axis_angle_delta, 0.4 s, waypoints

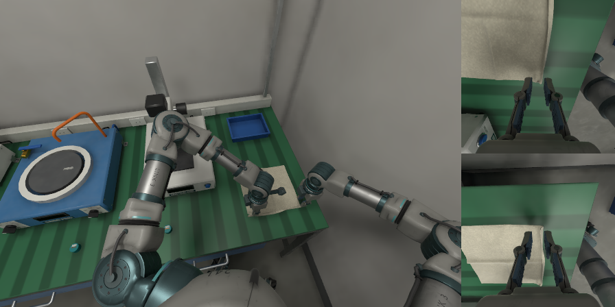R 496 -117 855, 1 -1 -100, -81 -58 0, 22. L 380 55 857, -1 0 -100, -81 -58 1, 22. Base. Camera 85 29 1636, 53 23 -81, 40 -92 0

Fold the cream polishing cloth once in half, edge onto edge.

right position: -1.2 0.4 -3.7; rotation: 0.04 0.09 -1.00 0.8
left position: -0.7 0.2 -4.1; rotation: -0.32 -0.03 -0.95 1.1
base: 0.0 0.0 0.0
